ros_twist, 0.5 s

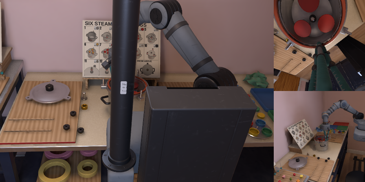R 475 141 168, -3 2 -100, -4 -100 -2, 13. Base. Camera -601 215 864, 83 -12 -54, -10 -99 7

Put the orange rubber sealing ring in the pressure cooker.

twist: {linear: {x: 0.000, y: 0.000, z: -0.002}, angular: {x: 0.00, y: 0.00, z: 0.00}}
gripper: {position: 0.028}
cmd_vel: {linear: {x: 0.000, y: 0.000}, angular: {z: 0.000}}
